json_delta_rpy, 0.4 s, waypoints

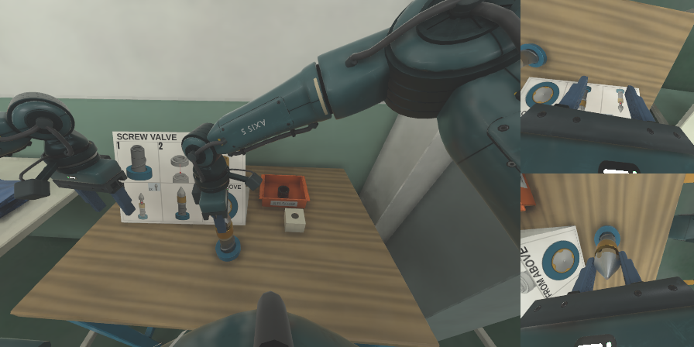R 380 113 141, 0 0 -100, -98 -18 0, 40. L 363 352 193, 0 0 -100, 9 100 0, 66. Base. Camera 115 5 495, 79 4 -61, 5 -100 0

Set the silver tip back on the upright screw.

{"right": {"rotation": {"roll": 0.0, "pitch": 0.0, "yaw": 2.7}, "grip": 0.50}, "left": {"position": {"x": 0.2, "y": -0.1, "z": -0.1}}}
